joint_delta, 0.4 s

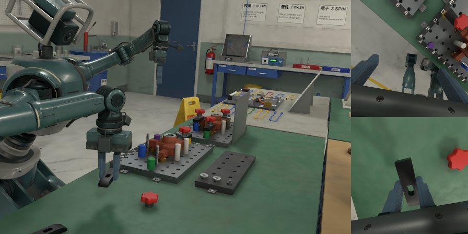R joints 88 96 -79 134 -83 97 140, 286 -370 81, 1 0 -100, 98 -21 1, 26. L joints 112 46 -78 96 -70 115 -124, 425 225 264, 0 0 -100, 0 -100 0, 110. Torso joints 271. Base. Camera 376 -1268 467, 8 97 -24, 100 -7 7

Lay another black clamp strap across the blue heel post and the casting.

R509436529484523531378474 L500500500500500500500500 B500500500
